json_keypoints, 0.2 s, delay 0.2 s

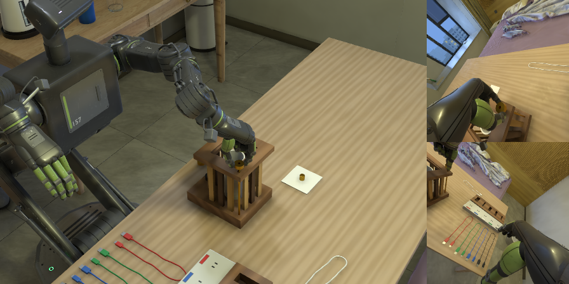R 368 -327 306, 0 0 -100, 100 0 0, 96, tips 15 -12 123, 21 106 124, 4 106 125, -13 107 122, -28 104 102. L 626 24 226, 0 0 -100, -66 -75 1, 10, tips 15 -29 124, 15 -63 125, 6 -45 62, -10 -42 56, -22 -42 51. Base. Camera 1195 -808 1128, -47 61 -64, 80 59 -3
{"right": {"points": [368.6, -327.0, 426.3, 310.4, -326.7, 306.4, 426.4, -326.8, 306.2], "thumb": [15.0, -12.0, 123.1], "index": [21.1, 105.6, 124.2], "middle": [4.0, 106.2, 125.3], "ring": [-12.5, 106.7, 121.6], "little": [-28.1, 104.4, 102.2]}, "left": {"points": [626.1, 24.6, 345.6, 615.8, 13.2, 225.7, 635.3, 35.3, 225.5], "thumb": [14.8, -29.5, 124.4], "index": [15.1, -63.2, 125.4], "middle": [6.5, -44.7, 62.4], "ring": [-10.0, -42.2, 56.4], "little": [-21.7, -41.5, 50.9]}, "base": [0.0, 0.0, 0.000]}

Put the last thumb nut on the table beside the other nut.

{"right": {"points": [368.4, -327.0, 426.3, 310.3, -326.7, 306.4, 426.3, -326.9, 306.3]}, "left": {"points": [615.6, 30.0, 361.7, 607.4, 23.4, 241.8, 622.4, 36.6, 241.7], "thumb": [16.4, -46.8, 119.5], "index": [17.5, -48.4, 120.4], "middle": [6.5, -44.8, 62.3], "ring": [-10.2, -41.6, 56.5], "little": [-21.1, -40.7, 51.6]}}
